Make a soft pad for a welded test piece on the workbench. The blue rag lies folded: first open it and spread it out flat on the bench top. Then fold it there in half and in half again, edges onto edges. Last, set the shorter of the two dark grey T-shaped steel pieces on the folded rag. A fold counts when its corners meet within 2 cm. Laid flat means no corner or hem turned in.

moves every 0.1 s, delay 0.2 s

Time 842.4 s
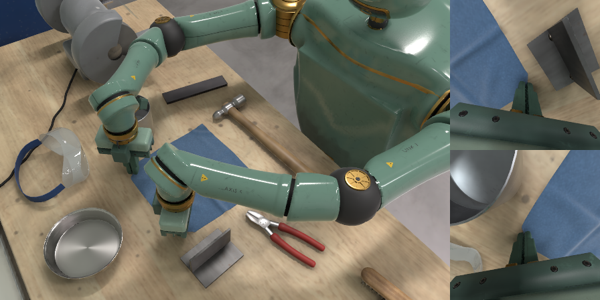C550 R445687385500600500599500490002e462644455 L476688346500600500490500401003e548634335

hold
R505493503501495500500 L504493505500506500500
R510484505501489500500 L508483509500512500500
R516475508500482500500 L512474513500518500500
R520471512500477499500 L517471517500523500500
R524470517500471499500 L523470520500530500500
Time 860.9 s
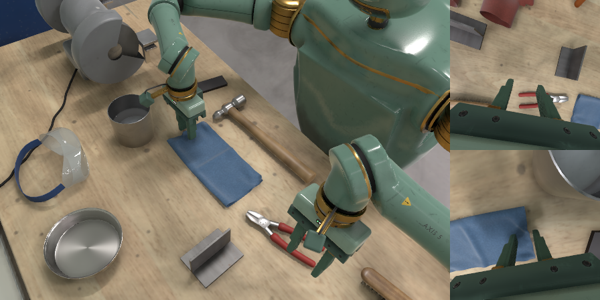C550 R475686414502600497439504579030e462636487 L531658317479596484434499575045e602635299

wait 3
R501501500
R501503500
R500505501
R500505501
R500504500
R500500500
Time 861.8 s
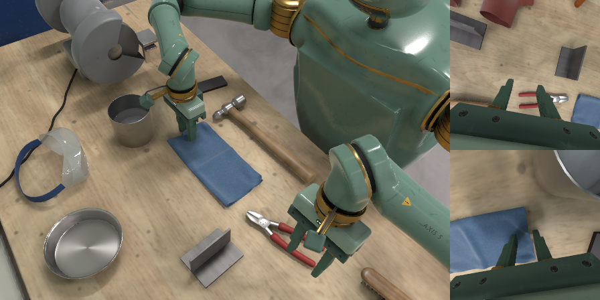C550 R475687414502600497439504579031e462637487 L531658317479596484434499575045e602635299

hold
hold
hold
R500500501
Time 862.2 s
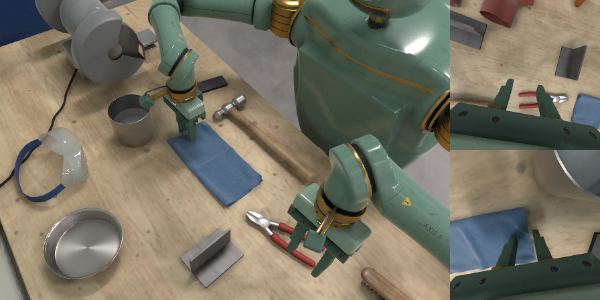C550 R475687414502600497439504579030e462637487 L531658317479596484434499575045e602635299

hold
hold
R501501500
R501502500
hold
R500503501
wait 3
R501503500500500500496
R501502499500500499500
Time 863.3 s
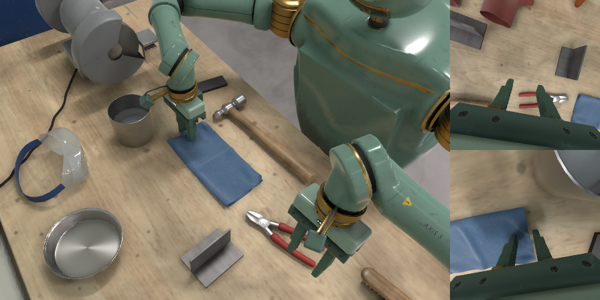C550 R475687414502600497439504579030e462637488 L531658317479596484434499575045e602635299

R502502499500500499493
R502502498
R502503498499500500496
R502502498499500499500
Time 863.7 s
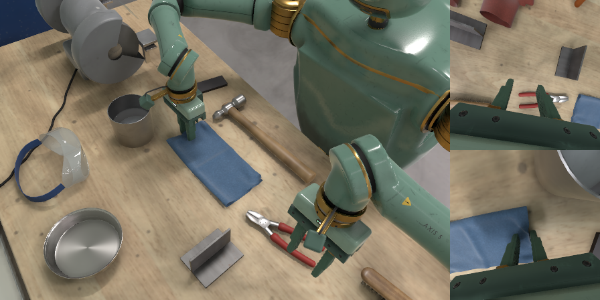C550 R475687414503600496439505579021e462637487 L531658317479596484434499575045e602635299

R502502499499500499496
R502502498499500499500
R502503498498500499497
R502502498498500499500
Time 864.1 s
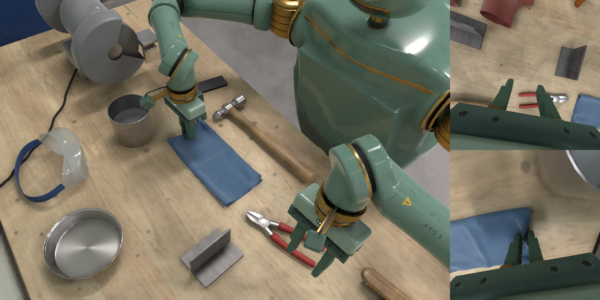C550 R476687413504600494439507579012e462638487 L531658317479596484434499575045e602635299

R502502499499500499497
R502502498
R502503498
R502502498
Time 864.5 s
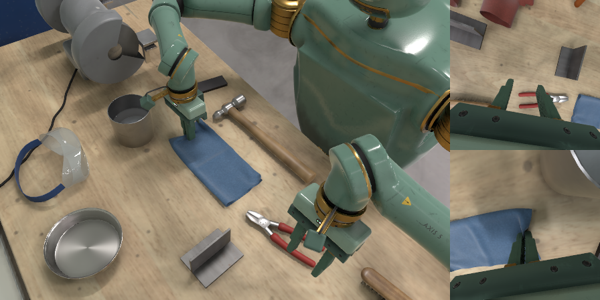C550 R476687412505600493439509579004e462639488 L531658317479596484434499575045e602635299

hold
hold
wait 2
R503493497501500501500
R507485492503500502500
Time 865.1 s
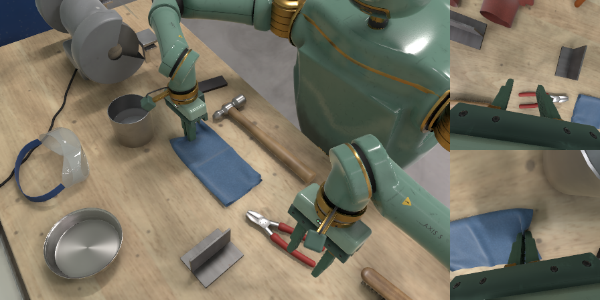C550 R477687412505600493439509579004e462639487 L531658317479596484434499575045e602635299

R510478487505500504500
R512474484507500505500
R515471480509500507500
R519471475511500508500
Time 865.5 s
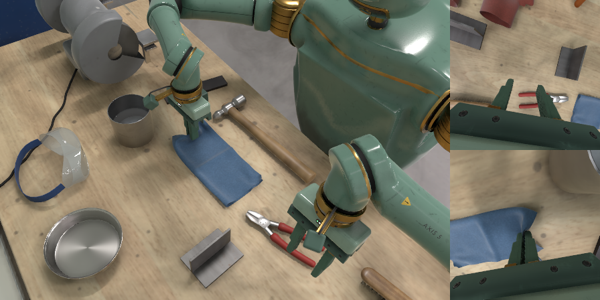C550 R480681408502600498439503579003e460633477 L531658317479596484434499575045e602635299

R524475471513500509500
R526480468513501510500
R527491466514500511500
R526503466514500511500
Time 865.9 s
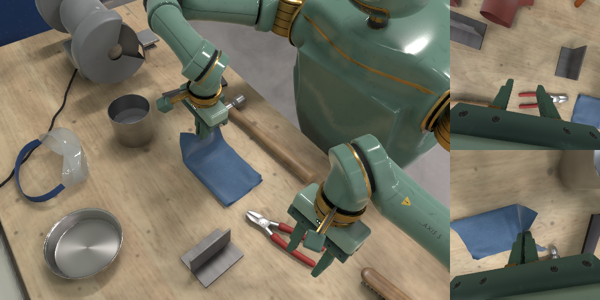C550 R488670397490598515440482578003e465619451 L531658317479596483434499575045e602635299

R524514469514500511500
R522519472512500510500
R518518478509500508500
R513513485507500506500
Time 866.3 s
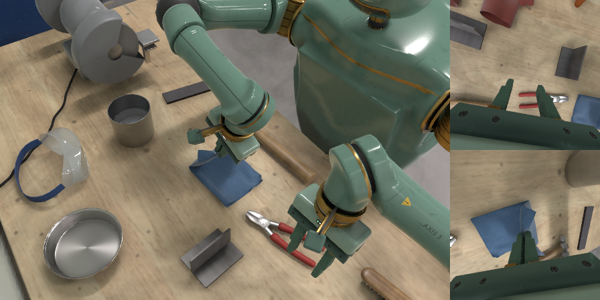C550 R498672383474590535445457572003e480614425 L531658317479596483434499575045e602635299

R506507493
R502502498
hold
hold
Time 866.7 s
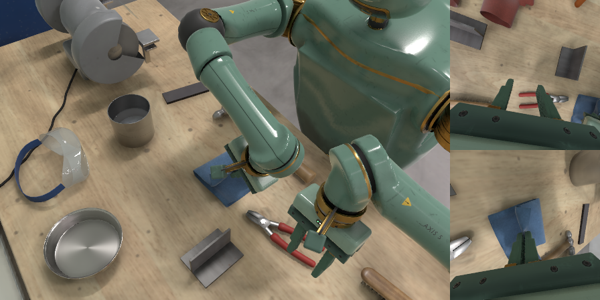C550 R503676378468585543449447567003e486615417 L531658317479596484434499575045e602635299

hold
hold
R503506496
R507512492
R509516489
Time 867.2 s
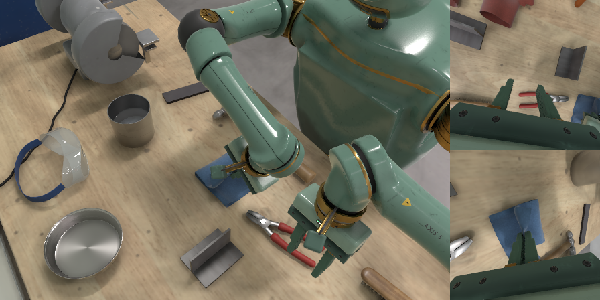C550 R502677378468585542449447568003e487616417 L531658317479596484434499575045e602635299

R508515489500499500506
R505510493
R502504498
R500501500500500500497
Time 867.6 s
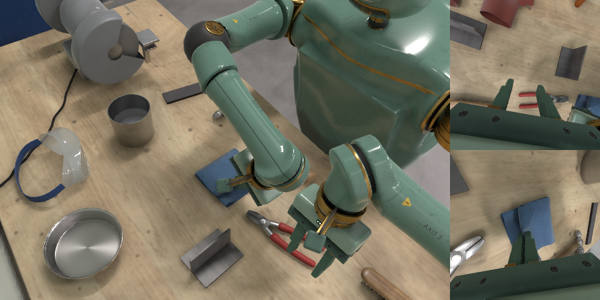C550 R506683373468585542448447567009e490620412 L531658317479596484434499575045e602635299

hold
R501499500500500500506
hold
hold
